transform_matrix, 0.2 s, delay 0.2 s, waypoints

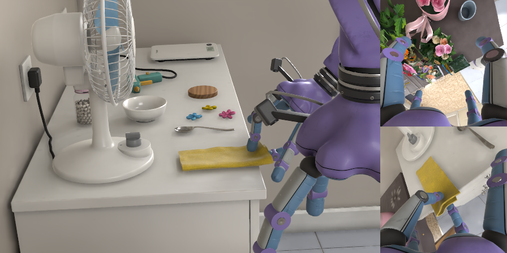R 632 -347 842, 70 -14 -70, -70 10 -71, 9, tips 0 -14 179, 141 0 162, 0 15 179, -141 0 162. L 736 258 990, 0 0 -100, 0 -100 0, 195, tips 0 110 179, 110 0 179, 0 -110 179, -110 0 179. Camera 1038 788 1376, -21 -91 -37, -97 24 -4
right matrix: -0.169 -0.696 0.698 0.632 -0.985 0.102 -0.136 -0.347 0.023 -0.710 -0.704 0.842; gripper: 0.009; thumb: 0.000 -0.014 0.179; index: 0.141 0.000 0.162; middle: 0.000 0.015 0.179; ring: -0.141 0.000 0.162
left matrix: 1.000 0.000 0.000 0.736 0.000 -1.000 0.000 0.258 0.000 0.000 -1.000 0.990; gripper: 0.195; thumb: 0.000 0.110 0.179; index: 0.110 0.000 0.179; middle: 0.000 -0.110 0.179; ring: -0.110 0.000 0.179

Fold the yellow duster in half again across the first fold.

right matrix: -0.169 -0.702 0.692 0.633 -0.985 0.105 -0.135 -0.347 0.022 -0.705 -0.709 0.841; gripper: 0.000; thumb: 0.000 -0.005 0.179; index: 0.146 0.000 0.157; middle: 0.000 0.004 0.180; ring: -0.146 0.000 0.157
